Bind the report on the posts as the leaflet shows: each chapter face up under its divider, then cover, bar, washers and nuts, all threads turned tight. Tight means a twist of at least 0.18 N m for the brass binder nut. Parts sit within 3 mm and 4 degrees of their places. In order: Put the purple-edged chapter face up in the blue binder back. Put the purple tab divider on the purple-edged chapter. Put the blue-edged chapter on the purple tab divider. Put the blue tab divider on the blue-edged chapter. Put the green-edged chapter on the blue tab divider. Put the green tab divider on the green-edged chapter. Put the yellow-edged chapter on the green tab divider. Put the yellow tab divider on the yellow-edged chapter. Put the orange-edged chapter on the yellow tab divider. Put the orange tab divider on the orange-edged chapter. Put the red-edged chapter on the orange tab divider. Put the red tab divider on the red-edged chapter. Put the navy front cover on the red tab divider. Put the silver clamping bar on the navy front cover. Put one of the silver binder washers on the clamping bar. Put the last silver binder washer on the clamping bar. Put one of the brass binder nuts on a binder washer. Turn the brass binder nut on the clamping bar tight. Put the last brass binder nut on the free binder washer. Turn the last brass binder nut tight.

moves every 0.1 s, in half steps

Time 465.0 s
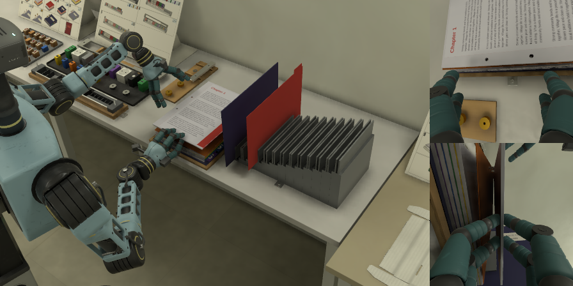C541 R451780582562493578496400494000t518493630i519507630m481506630r481493630e422773463 L445774633553584485440524424111t519566631i519434631m481434631r481566631e358745595

hold
hold
hold
R501494498508500492500
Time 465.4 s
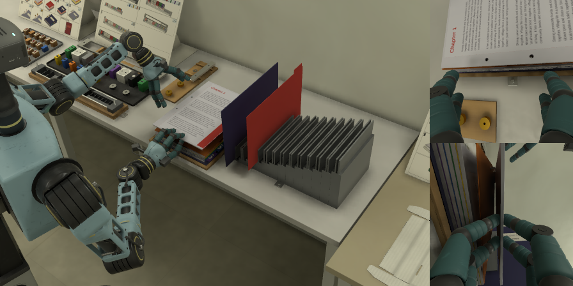C541 R451781582562494578497400495000t518493630i519507630m481506630r481493630e422773463 L445774633553584485440524424111t519566631i519434631m481434631r481566631e358745595

R502488500515500486500
R502478500515500486500
R502468500
R500464498
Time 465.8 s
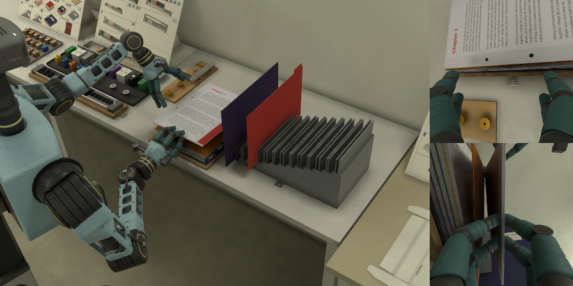C541 R451777582562485577491401488000t518493630i519507630m481506630r481493630e424772464 L445774633553584485440524424111t519566631i519434631m481434631r481566631e358745595

R499462496
R499472496
hold
hold
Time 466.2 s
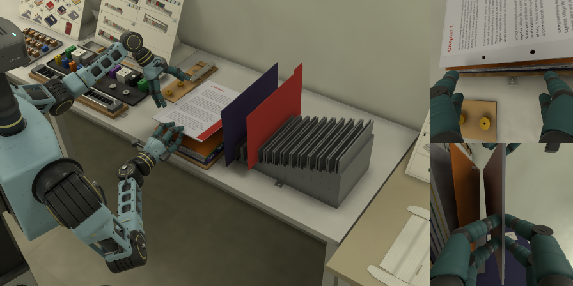C541 R451774582561485577491401488000t518493630i519507630m481506630r481493630e424773463 L445774633553584485440524424111t519566631i519434631m481434631r481566631e358746595

hold
hold
R499500496500500500500
R499504496498500500500
R499508496
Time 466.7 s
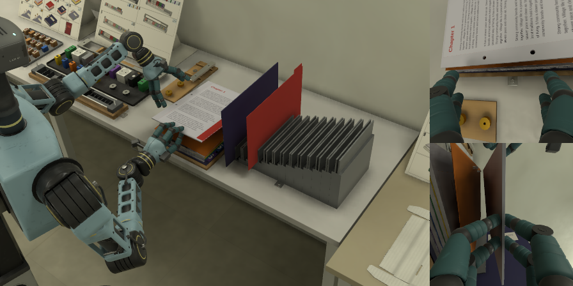C541 R451774582562486578491401489000t518493630i519507630m481506630r481493630e423773463 L445774633553584485440524424111t519566631i519434631m481434631r481566631e358746595

R500508498
R500510498
R500510498
R499512496
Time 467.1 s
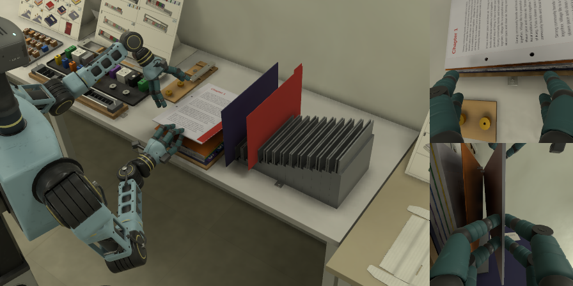C541 R451776582562487578491401490000t518493630i519507630m481506630r481493630e423773463 L445774633553584485440524424111t519566631i519434631m481434631r481566631e358746595

R499514496
R499518496
R500518498500500500500
R500516498493500506500
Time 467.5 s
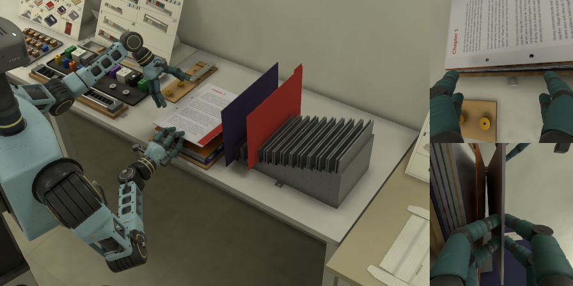C541 R451779582562487578491401490000t518493630i519507630m481506630r481493630e424772464 L445774633553584485440524424111t519566631i519434631m481434631r481566631e358746595

R500510498488500509500
R499506496488500509500
hold
hold
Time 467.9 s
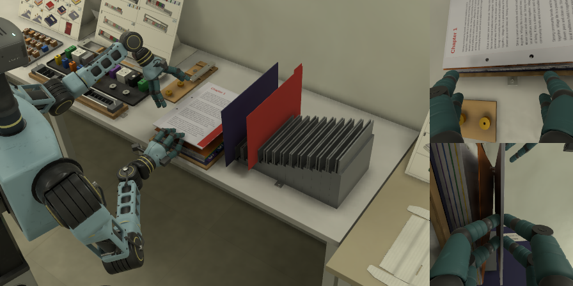C541 R451780582562494578496400496000t518493630i519507630m481506630r481493631e422773463 L445774633553584485440524424111t519566631i519434631m481434631r481566631e358745595

hold
hold
R501490498512500491500
R503480497523500482500
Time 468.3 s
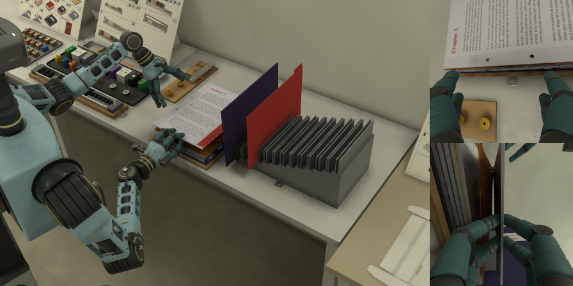C541 R451780582562491578495400493000t518493630i519507630m481506630r481493631e422773463 L445774633553584485440524424111t519566631i519434631m481434631r481566631e358745595

R503470497531500474500
R503462497535500473500
R508456490533500476500
R518450481528500479500 L501498494498500500500
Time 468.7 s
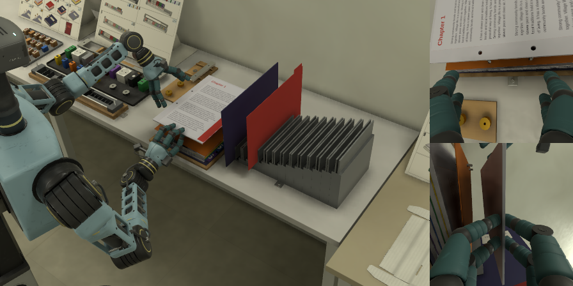C541 R452774581560470575481405476000t518493630i519507630m481507631r481493630e426771466 L445774633553584485440524424111t519566631i519434631m481434631r481566631e358746595

R530444472521500483500 L512498483487502499500
R537440467516500488500 L530500470474502496500
R539440466512500491500 L542500459464504494500
R536446469511500493500 L547500456459504493500
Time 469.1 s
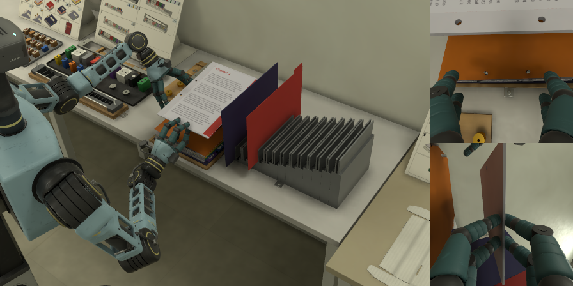C541 R458765576557461572476408469000t518493630i519507630m481507631r481493630e432770463 L450774629554580472439514422111t519566631i519434631m481434631r481566631e362744594

R526462478 L545500455459504493500
L541500457464502494500
L528500469474502496500
R500494498
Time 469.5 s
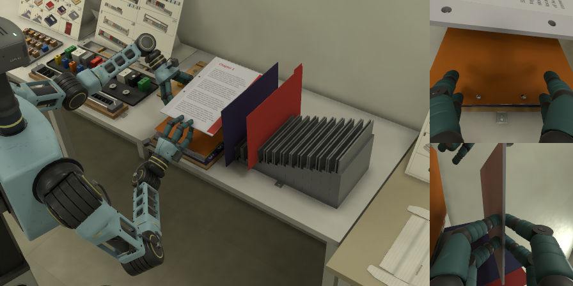C541 R460761574557459571475409467000t518493630i519507630m481507631r481493630e434770460 L456774623555571457438501422111t519566631i519434631m481434631r481566631e370739593

hold
hold
R499498496501500498500
R499498496
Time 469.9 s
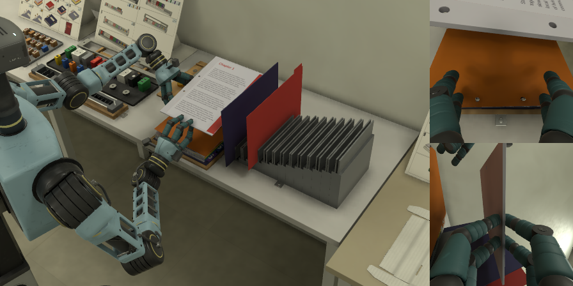C541 R460761575557458571474409467000t518493630i519507630m481507631r481493630e434770460 L457774622555571456438500422111t519566631i519434631m481434631r481566631e371739593

hold
hold
L499498494
hold
hold
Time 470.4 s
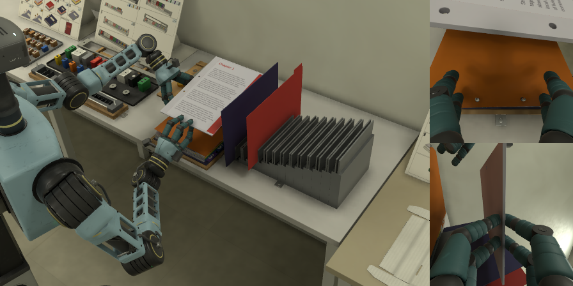C541 R460761575557458571474409467000t518493630i519507630m481507631r481493630e434770460 L457774622555571456438500422111t519566631i519434631m481434631r481566631e371739593

hold
L499508496
L499516496
L499520496
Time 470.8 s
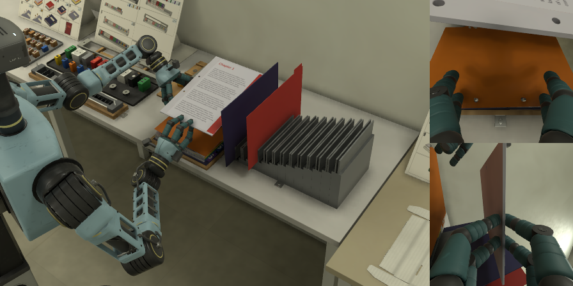C541 R460761575557458571474409467000t518493630i519507630m481507631r481493630e434770460 L457776622555571456438500422111t519566631i519434631m481434631r481566631e371739593

L499518496
L497516497
L497512497
L497508497
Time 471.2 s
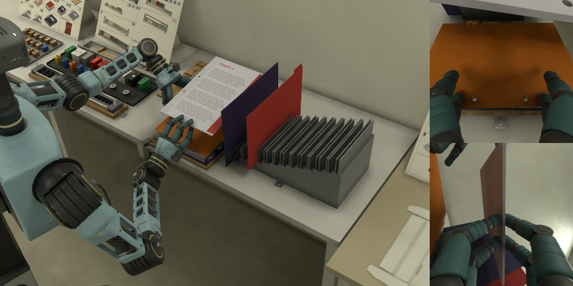C541 R460761574557458571474409467000t518493630i519507630m481507631r481493630e434770460 L457778622556571456438500422111t519566631i519434631m481434631r481566631e371739592

hold
hold
hold
hold
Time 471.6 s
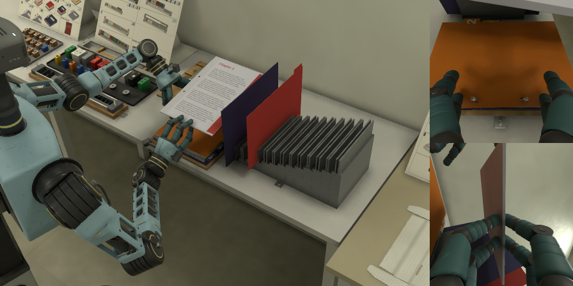C541 R460761575557458571474409467000t518493630i519507630m481507631r481493630e434770460 L457779622555571456438500422111t519566631i519434631m481434631r481566631e371740592

L499498496498502500500
hold
L497494495500504500500
hold
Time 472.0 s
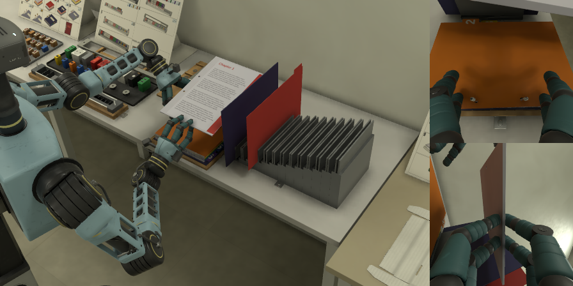C541 R460761574557458571474409467000t518493630i519507630m481507631r481493630e434770460 L457779622555571455437500423111t519566631i519434631m481434631r481566631e372739592

hold
L497496497500502500500
Rr500535474 L497496495500504500500
hold
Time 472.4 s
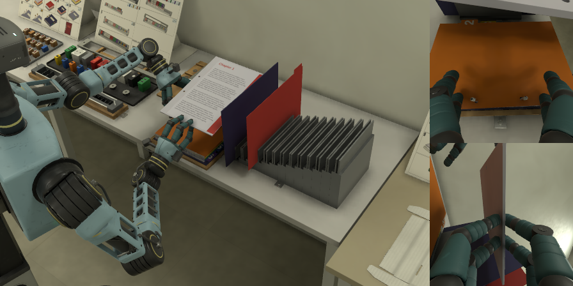C541 R460761575557458571474409467000t518493630i519507630m481507631r481493630e434770460 L457779622554571454435500424111t519566631i519434631m481434631r481566631e372738592

hold
hold
L500504498502496500500
L502512500502492500500
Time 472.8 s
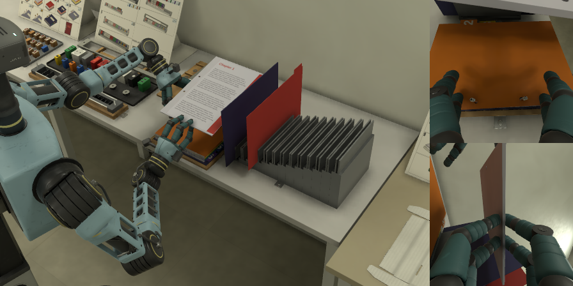C541 R460761575557458571474409467000t518493630i519507630m481507631r481493630e434770460 L457779622554571454436500424111t519566631i519434631m481434631r481566631e372738592

L502518501502490500500
L500516500500492500500
L500514500
L500510498
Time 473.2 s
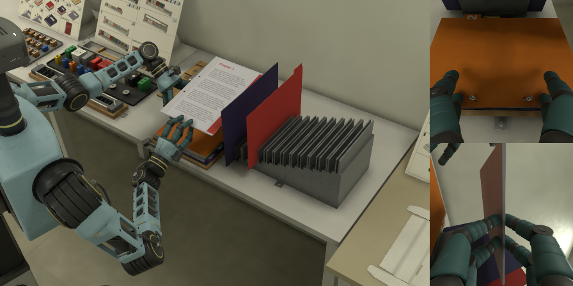C541 R460761575557458571474409467000t518493630i519507630m481507631r481493630e434770460 L457782622556571457439500421111t519566631i519434631m481434631r481566631e372740592

L499506496
hold
hold
L497500497500502500500
hold
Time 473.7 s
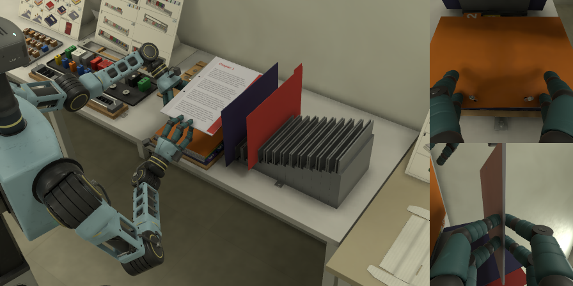C541 R460761574557458571474409467000t518493630i519507630m481507631r481493630e434770460 L457783622556571457439500421111t519566631i519434631m481434631r481566631e372739592

L497500497500504500500
hold
hold
L499500494500502500500
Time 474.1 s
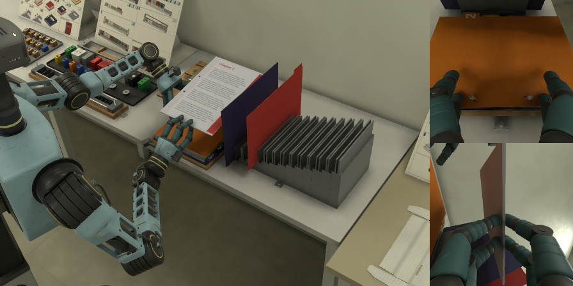C541 R460761574557458571474409467000t518493630i519507630m481507631r481493630e434770460 L457783622555571456437500422111t519566631i519434631m481433631r481566631e373738592

Lm500501501
hold
Lm500502501
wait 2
L494492499500500500500
L489484505500498500500
L478484513m500503500
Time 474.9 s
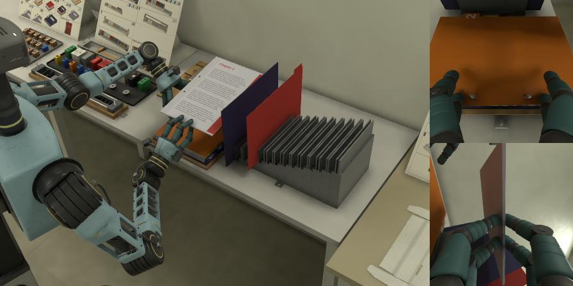C541 R460761575557458571474409467000t518493630i519507630m481507631r481493630e434770460 L456782623555571456438500422111t519566631i519434631m481434631r481566631e372739592

L472490519m500501500
L471502517m500499500
L476512512
L488516503m500499500
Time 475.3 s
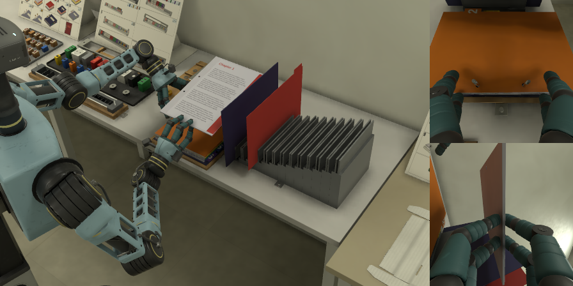C541 R460761575557458571474409467000t518493630i519507630m481507631r481493630e434770460 L452782626556571456438500422111t519566631i519434631m481434631r481566631e370739593

L497514497
L503508493
L504502491
L504498491
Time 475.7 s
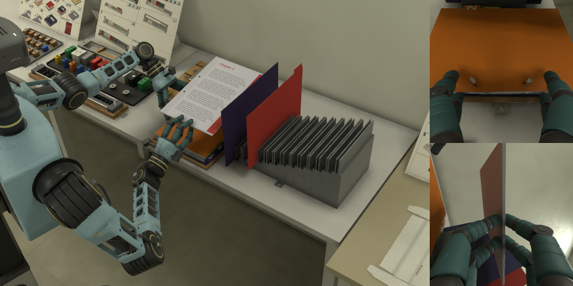C541 R460761575557458571474409467000t518493630i519507630m481507631r481493630e434770460 L453784626556571456438500422111t519566631i519434631m481434631r481566631e370739593

L504496491
hold
hold
L501498496
hold
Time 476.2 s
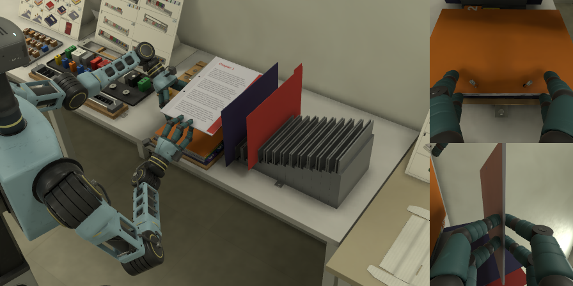C541 R460761575557458571474409467000t518493630i519507630m481507631r481493630e434770460 L453784625556571456438500421111t519566631i519434631m481434631r481566631e370739593

hold
Lm500500499
L494492499502500500500
L485484506504500501500
L478476513511500502500
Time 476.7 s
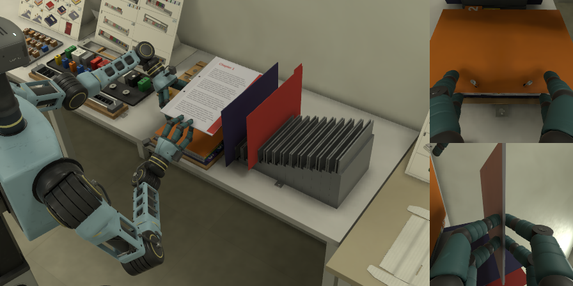C541 R460761575557458571474409467000t518493630i519507630m481507631r481493630e434770460 L453783626556571457438501421111t519566631i519434631m481434631r481566631e370740593

L474468519521498503500
L474464520532498505500m500500501
L474462519538496505500
R496506501 L475462516540496505500
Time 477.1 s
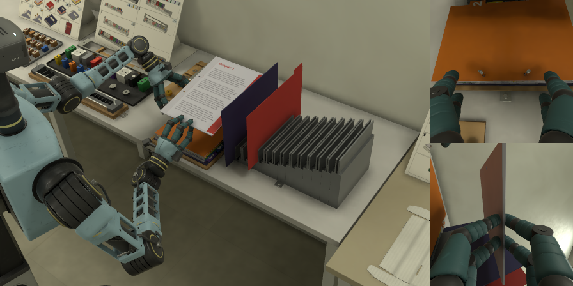C541 R460761575557458571474409467000t518493630i519507630m481507631r481493630e434770460 L449778630554578469439511421111t519566631i519434631m481434631r481566631e363744594

R491522504 L477464516538498505500
R484538510 L482472512530498505500
R480548513
R478550513 L496492501508500500500
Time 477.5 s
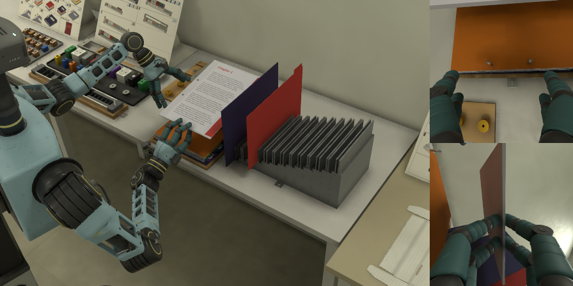C541 R458766576557458571474409467000t518493630i519507630m481507631r481493630e433770463 L446774633553584484440524424111t519566631i519434631m481434631r481566631e358746595

R478550513
R484538510
R489522505 L499496496500500500500
hold
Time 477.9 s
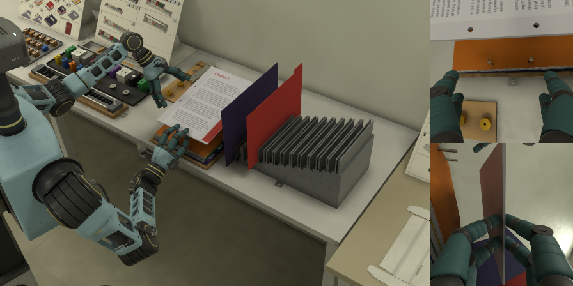C541 R455773578556458571474409467000t518493630i519507630m481507631r481493630e430770468 L446774633553584485440525424111t519566631i519434631m481434631r481566631e358746595

hold
hold
hold
R493496504493500506500
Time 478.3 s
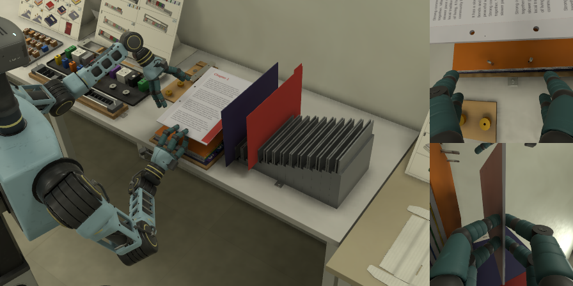C541 R455774578557458571474409467000t518493630i519507630m481507631r481493630e430770468 L446773633553584485440525424111t519566631i519434631m481434631r481566631e358746595

R486494510483500514500
R478492513476500520500
R476490512476500520500e465516482
R481492507482500512500e471512488
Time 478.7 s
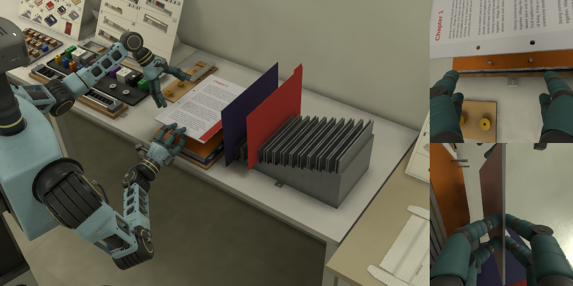C541 R453773581560472575483404478000t518493630i519507630m481507631r481493630e427772465 L446773633553584485440525424111t519566631i519434631m481434631r481566631e358746595

hold
hold
R500498498502500500500
hold
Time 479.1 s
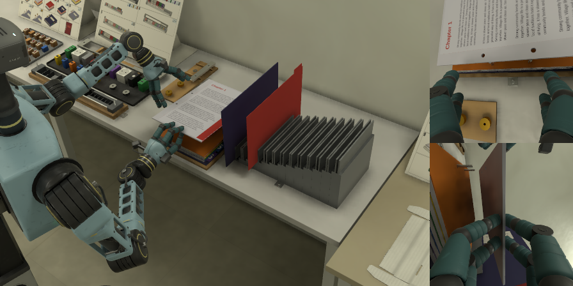C541 R451773581561478576486402483000t518493630i519507630m481507631r481493630e424773464 L446773633553584485440525424111t519566631i519434631m481434631r481566631e358746595

hold
hold
R500500498498498500500m500461464r500534475
R498506500497498503500
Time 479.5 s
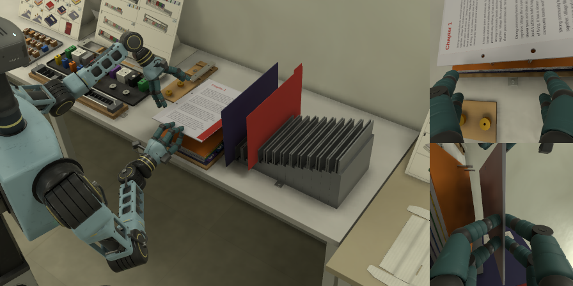C541 R451774582561479577487402483000t518493630i519507630m481507631r481493630e424773464 L446773633553584485440525424111t519566631i519434631m481434631r481566631e358746595

R498508500497498503500
R498510499
R500510498
R500510498
